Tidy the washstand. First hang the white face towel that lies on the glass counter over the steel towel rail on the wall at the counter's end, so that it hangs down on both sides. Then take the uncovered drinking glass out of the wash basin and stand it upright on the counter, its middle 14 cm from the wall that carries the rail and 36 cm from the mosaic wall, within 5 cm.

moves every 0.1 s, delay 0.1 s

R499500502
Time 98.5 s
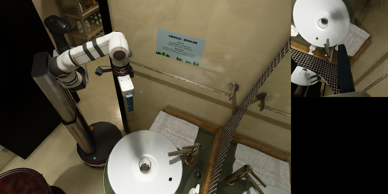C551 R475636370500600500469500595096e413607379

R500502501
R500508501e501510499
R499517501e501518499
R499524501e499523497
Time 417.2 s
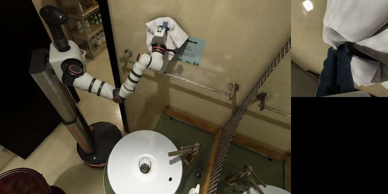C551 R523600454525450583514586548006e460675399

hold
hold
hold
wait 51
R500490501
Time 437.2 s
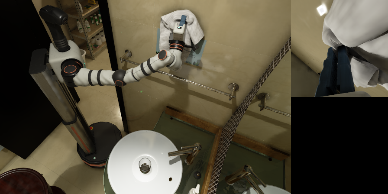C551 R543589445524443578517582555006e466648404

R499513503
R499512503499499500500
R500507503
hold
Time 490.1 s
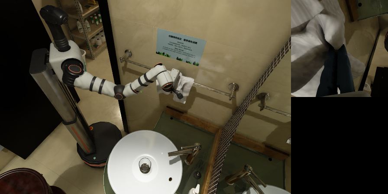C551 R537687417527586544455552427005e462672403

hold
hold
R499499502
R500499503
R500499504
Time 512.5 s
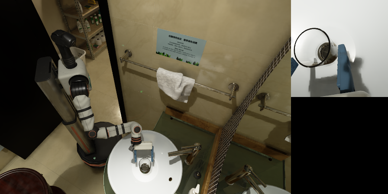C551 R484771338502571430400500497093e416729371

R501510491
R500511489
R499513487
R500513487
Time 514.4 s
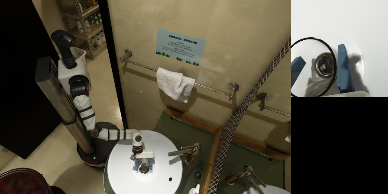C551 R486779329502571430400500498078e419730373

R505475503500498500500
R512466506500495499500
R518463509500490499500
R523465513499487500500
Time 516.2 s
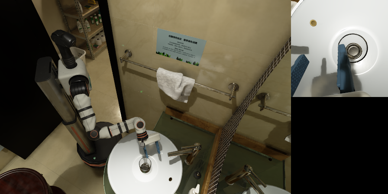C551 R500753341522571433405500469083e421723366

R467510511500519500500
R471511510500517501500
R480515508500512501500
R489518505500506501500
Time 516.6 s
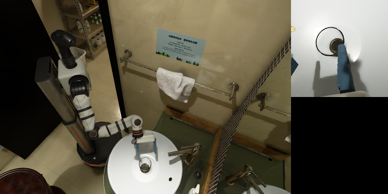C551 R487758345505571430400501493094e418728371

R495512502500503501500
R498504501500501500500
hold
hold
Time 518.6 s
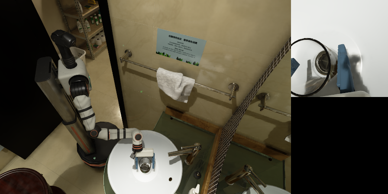C551 R486779330501571430400499498094e419731374

R503499501
hold
hold
R499499501500499500480
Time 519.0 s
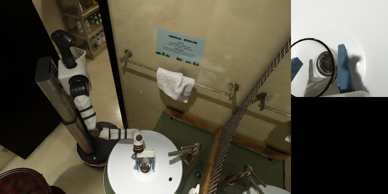C551 R488779330502571430400500497086e420731375

hold
hold
hold
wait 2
R500488500
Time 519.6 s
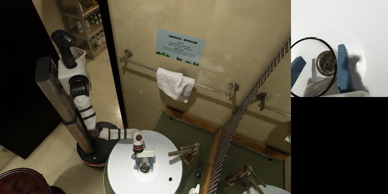C551 R487779330502571430400500496077e420731374

R502475502500500499500
R508466506500496499500
R514461509500491500500
R519464511500487500500
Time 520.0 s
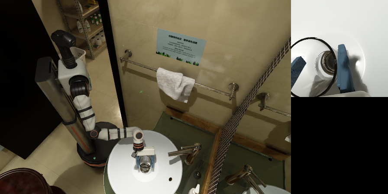C551 R490769331506571430400500491077e419725368

R523470513500485499500
R524474513500485499500
R523477513500486500500
R518481510500489500500
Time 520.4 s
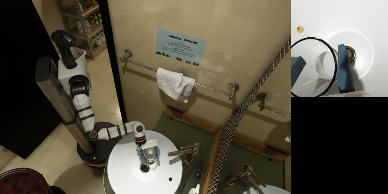C551 R500756336521571433405500470077e422721365

R513486507500492499500
R506492503500496499500
R501497501
hold
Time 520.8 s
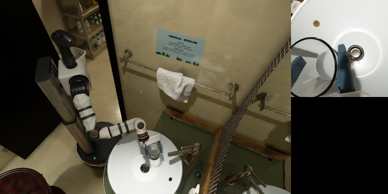C551 R505752338528571436408500461077e423720365

hold
R505496508500495499500
R512492516500490499500
R517489522500486500500
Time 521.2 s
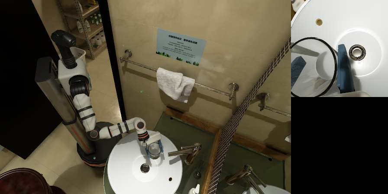C551 R507750341533571438411500454077e423721365

R521488525500484500500
R523487527501482499500
R522487527501482499500
R521488527500482499500
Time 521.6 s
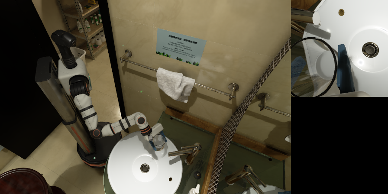C551 R517745352548571449426500432077e426723369

R520490529500482499500
R516494530500482499500
R512498530500482500500
R510501529501482500500
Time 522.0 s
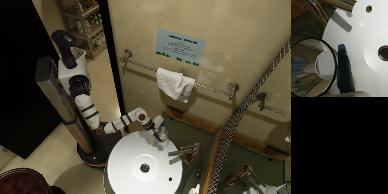C551 R525743365560571463448500415077e429726374

R508501529501482499500
R507501530501482499500
R507501531500482500500
R507500531500483500500
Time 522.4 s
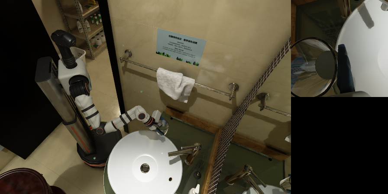C551 R528744378568571481473500404077e429728377

R508501531501484500500
R510512532501489500500
R513525532
R516533532501502500500
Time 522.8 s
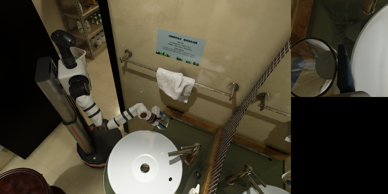C551 R534750391570571492489500401077e432734389

R518536530501506500500
R518538526500508499500
R519539520500508499500
R520536510501507499500
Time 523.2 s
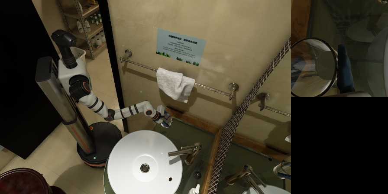C551 R543767402568571484478500403077e438735410

R519532500501506499500
R512525496501504500500
R505518498501503500500
R501514499
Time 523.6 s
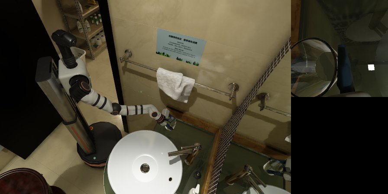C551 R550779402567571480471500404077e446728415

R499511499
hold
R498501499
hold
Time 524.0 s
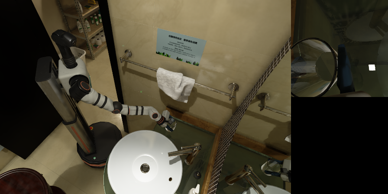C551 R550782401567571480471500404077e447727416

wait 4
R498498500
hold
hold
hold
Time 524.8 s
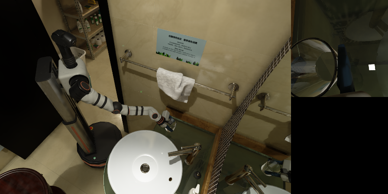C551 R549782401567571479470500404077e447727415

R499499501
R499500501
R499501501
R499502501
R499498501
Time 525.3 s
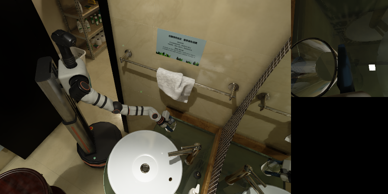C551 R550783401568571480470501405077e448727416

hold
hold
hold
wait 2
R499500501
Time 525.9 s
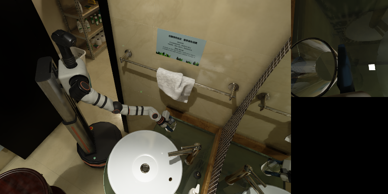C551 R550782401567571480470500404077e448727416

R498501501500500500514
R498501501500500500508
hold
hold
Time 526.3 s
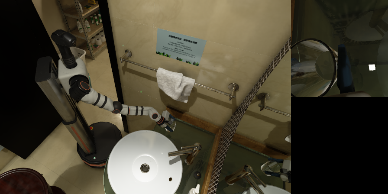C551 R550783401567571480470500404091e448727416

hold
hold
R498498500500500500511
R498499497
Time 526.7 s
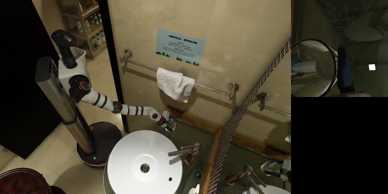C551 R549783401567571480470500404087e448727416

R497498496
R490492499
R483484504
R475477507
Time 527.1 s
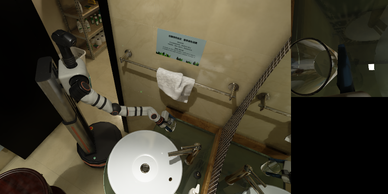C551 R546780401567571480471501404096e442732413

R470472508
R466474510
R464478511
R464483511
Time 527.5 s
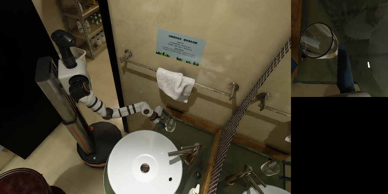C551 R531769405568571480471501404096e428741411

R466487511
R472490509
R479493507
R489496504
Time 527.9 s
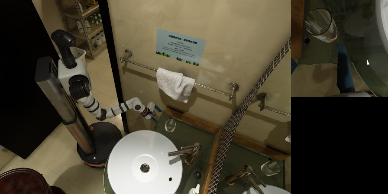C551 R519764409568571480471501404096e418744413

R496499502
hold
hold
hold
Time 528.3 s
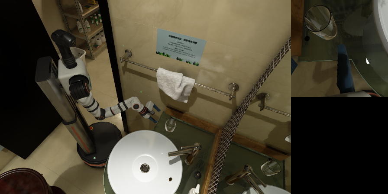C551 R518764409567571480470501404096e418744413

hold
hold
R500500501
hold
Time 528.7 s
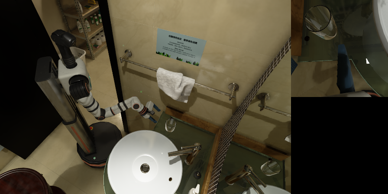C551 R518764409567571480470501404096e418744413

hold
hold
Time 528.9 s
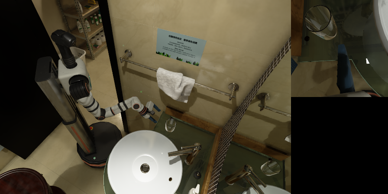C551 R519764409567571480470501404096e418744413

R499499501
done
